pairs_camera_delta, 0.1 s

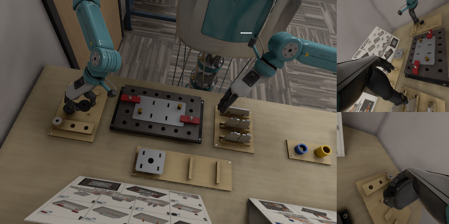R -296 -23 778, -10 49 87, -96 18 -21, 32, tips 15 24 124, 22 70 125, 4 71 125. L 211 -37 735, -10 48 87, 74 -56 39, 83, tips 15 2 125, 24 -96 125, 7 -96 125. Base. Camera 800, 10 -48 -87

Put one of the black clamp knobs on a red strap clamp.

R: position x=+53 y=+0 z=-1 rotation rx=+0.7 ry=-3.6 rz=-6.5 grip=-15 thumb thumb_x=+3 thumb_y=+35 thumb_z=-13 index index_x=-2 index_y=-23 index_z=-8 middle middle_x=+1 middle_y=-15 middle_z=-5 | L: position x=+0 y=+0 z=+0 grip=-1 thumb thumb_x=+0 thumb_y=+0 thumb_z=+0 index index_x=+0 index_y=+0 index_z=+0 middle middle_x=+0 middle_y=+0 middle_z=+0 | base forward=+0 left=+0 turn_left=+0.0
